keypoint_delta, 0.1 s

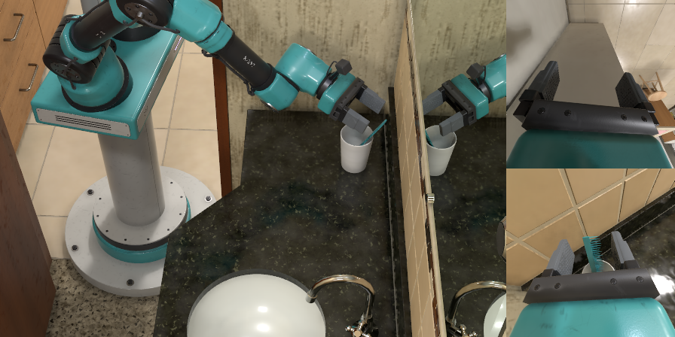R 232 1260 1255, 80 27 -53, -55 0 -83, 62. L 72 1100 1833, 0 100 0, 24 0 97, 94. Camera 1432, -1 75 66, 100 1 0

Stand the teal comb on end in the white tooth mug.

R496466502500500500500500500 L500500500
